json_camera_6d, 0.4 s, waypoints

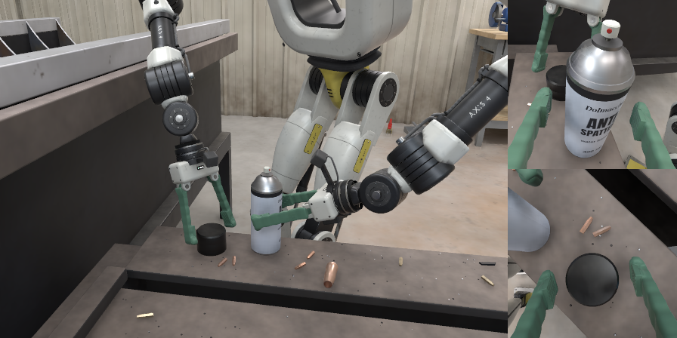R -95 133 920, 24 96 11, -72 26 -65, 92. L 38 90 898, -79 21 57, 50 -33 81, 100. Camera 520, 0 -93 -38
{"right": {"position": [-0.095, 0.133, 0.920], "rotation": [0.651, -0.076, -0.755, -0.719, 0.256, -0.646], "gripper": 0.092}, "left": {"position": [0.038, 0.090, 0.898], "rotation": [-0.353, -0.923, -0.156, 0.496, -0.326, 0.805], "gripper": 0.100}}

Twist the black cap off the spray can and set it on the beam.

{"right": {"position": [-0.111, 0.080, 0.881], "rotation": [0.651, -0.077, -0.756, -0.719, 0.258, -0.645], "gripper": 0.092}, "left": {"position": [0.095, 0.076, 0.857], "rotation": [-0.352, -0.923, -0.156, 0.496, -0.326, 0.805], "gripper": 0.100}}
